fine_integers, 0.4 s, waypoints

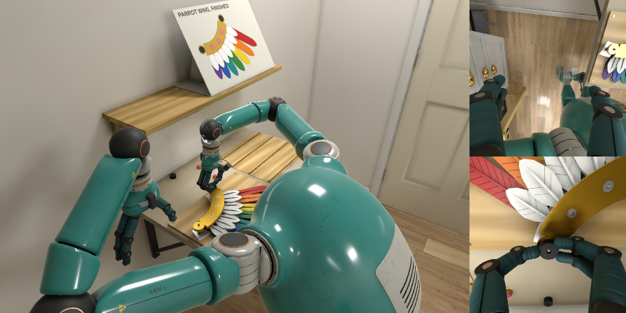R 455 -124 46, 1 2 -100, -1 100 2, 19, tips 0 -19 129, 12 17 131, -12 18 131. L 300 289 235, 0 0 -100, 0 -100 0, 126, tips 0 75 145, 12 -74 147, -12 -74 147. Base. Camera -172 605 774, 50 -69 -53, -82 -58 -2
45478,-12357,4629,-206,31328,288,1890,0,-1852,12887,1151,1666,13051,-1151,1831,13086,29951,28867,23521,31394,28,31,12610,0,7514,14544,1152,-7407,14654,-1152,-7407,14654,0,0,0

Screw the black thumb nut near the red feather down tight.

45459,-12461,4646,-5234,30840,270,2098,0,-2014,12893,1152,1830,13060,-1152,1989,13093,29942,28850,23523,31397,32,30,12610,0,7515,14544,1152,-7407,14654,-1152,-7407,14654,9,-1,0
